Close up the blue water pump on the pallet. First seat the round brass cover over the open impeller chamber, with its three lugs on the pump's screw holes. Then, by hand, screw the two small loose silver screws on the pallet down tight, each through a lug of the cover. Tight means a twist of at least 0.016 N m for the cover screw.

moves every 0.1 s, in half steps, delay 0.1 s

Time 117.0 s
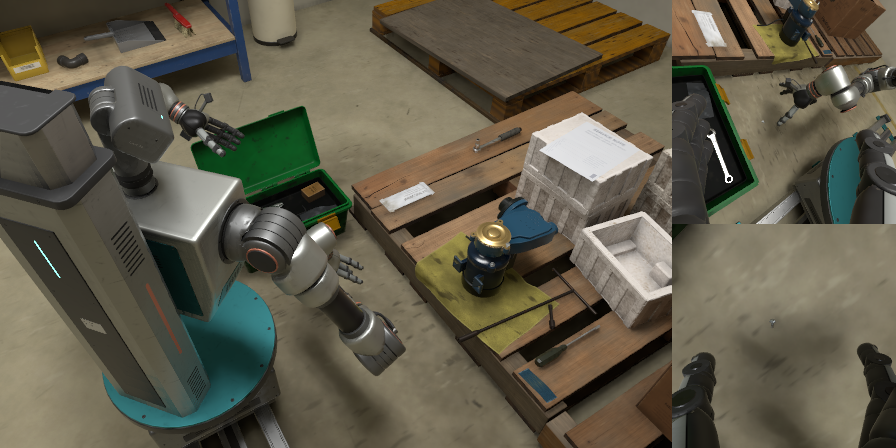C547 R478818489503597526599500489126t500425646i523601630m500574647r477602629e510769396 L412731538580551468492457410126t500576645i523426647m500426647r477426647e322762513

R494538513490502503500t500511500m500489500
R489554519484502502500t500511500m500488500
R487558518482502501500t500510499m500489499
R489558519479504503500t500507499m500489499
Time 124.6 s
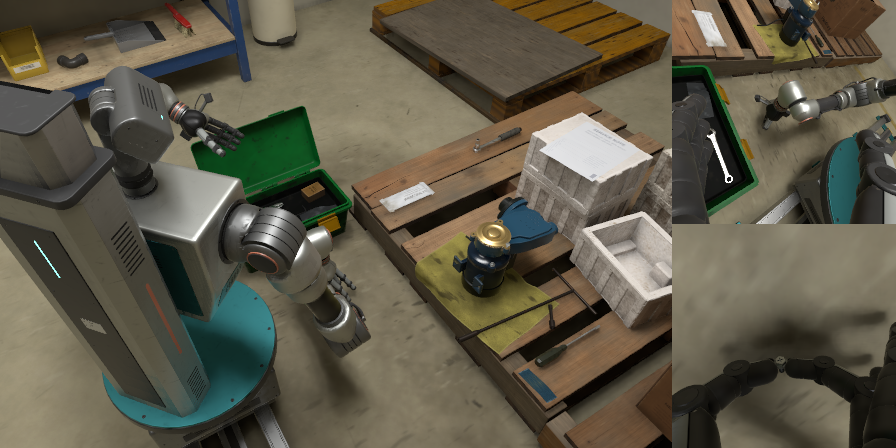C547 R474846496502600500597498475005t500486628i523592638m500509630r477586642e489779413 L412731538580551468492457410126t500576645i523426647m500426647r477426647e322762513

R500498500e422518491
R502480498e454508494
R506460497
R511440495501502496500
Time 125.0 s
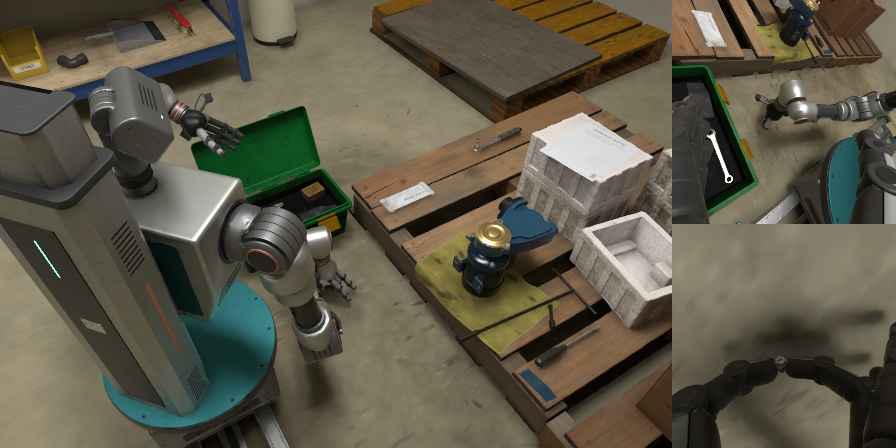C547 R474843495502600500597498475005t500486628i523592638m500509630r477586642e475783410 L412731538580551468492457410126t500576645i523426647m500426647r477426647e322762513

R517424494501504494500
R525418493501510490500
R532422490502514486500e510498499
R540426485503518482500e512498498
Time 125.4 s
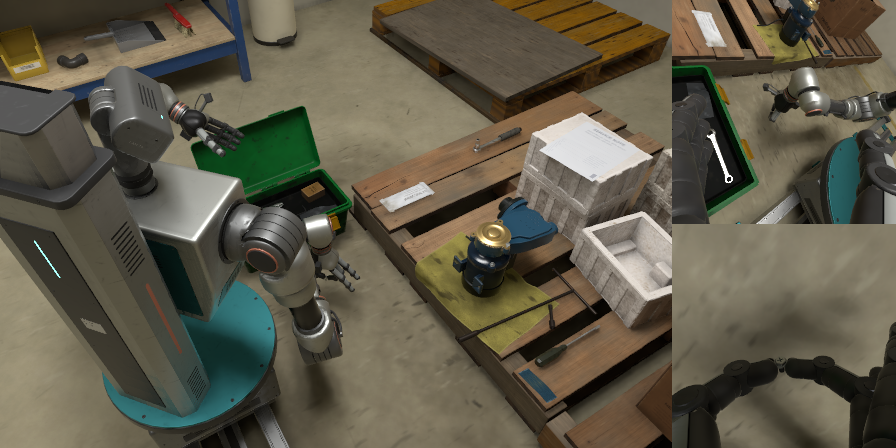C547 R478827494507600501595493470005t500486628i523592638m500509630r477586642e476783409 L412731538580551468492457410126t500576645i523426647m500426647r477426647e322762513

R547430482505520478500e513498496
R549434483507520479500e513498496
R549438483507520479500e513498496
R547442482507520479500e502498498
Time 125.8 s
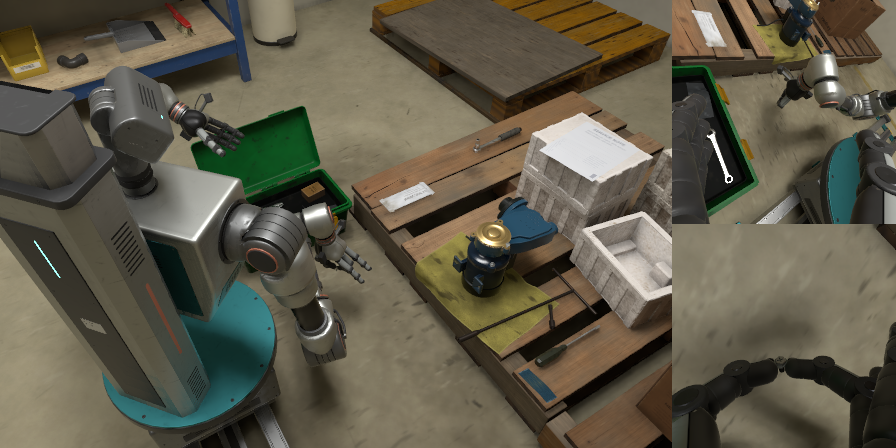C547 R487813491520598504589483458005t500486628i523592638m500509630r477586642e478782408 L412731538580551468492457410126t500576645i523426647m500426647r477426647e322762513

R545444484509520479500e459506502
R542448486509520479500e443510504
R541450484509520477500e461506505
R543450484511520477500e486502502
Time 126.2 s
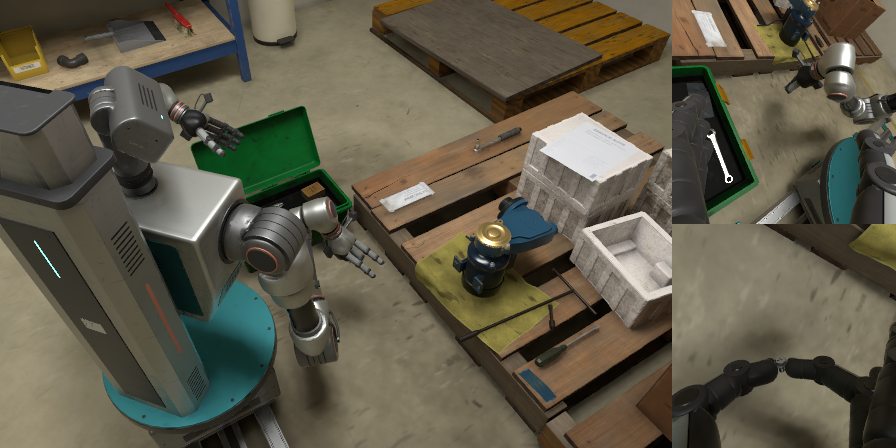C547 R498801487535593506578474444005t500486628i523592638m500509630r477586642e472783408 L412731538580551468492457410126t500576645i523426647m500426647r477426647e322762513

R540450485513520478500e484502502
R540450487513520478500e469502506
R538450485513518480500e456502508
R538452485515518480500e452502509
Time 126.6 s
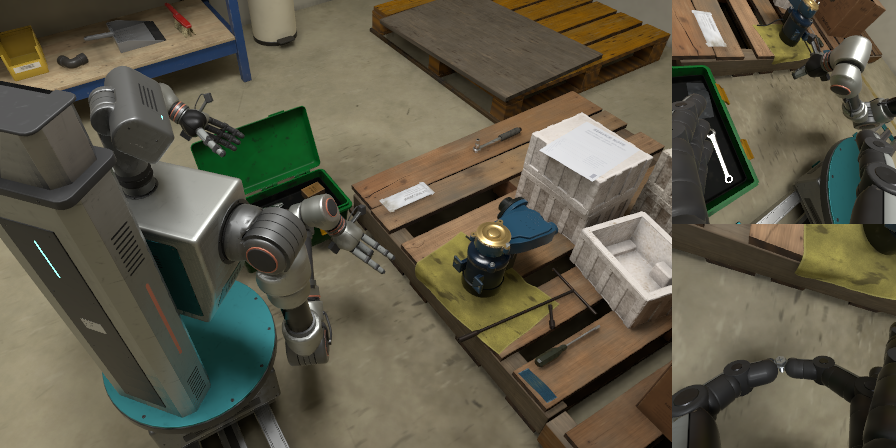C547 R507789484551586508564469430005t500486628i523592638m500509630r477586642e467784408 L412731538580551468492457410126t500576645i523426647m500426647r477426647e322762513

R540452485515518478500e471502506
R540452485515516478500
R542454488517516478500e498500498
R544454488517516478500e498500498
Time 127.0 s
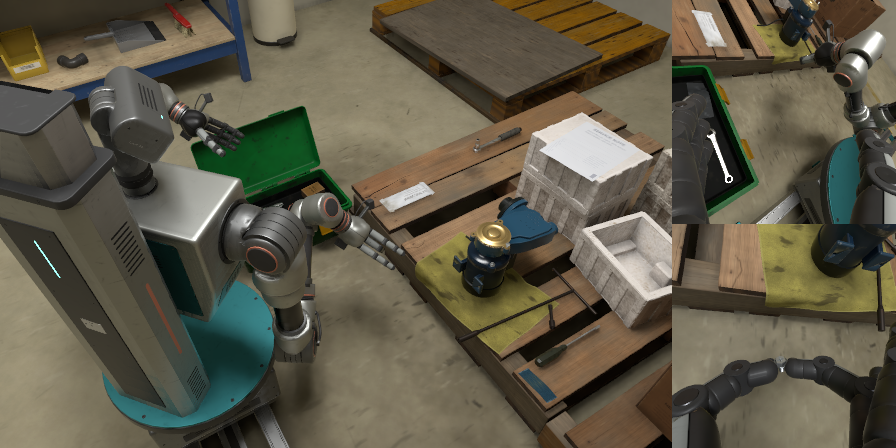C547 R516778480564576510550469419005t500486628i523592638m500509630r477586642e461784410 L412731538580551468492457410126t500576645i523426647m500426647r477426647e322762513

R546454486517514480500e496500501
R548454487519514480500
R550456489521514481500
R556458490521512479500
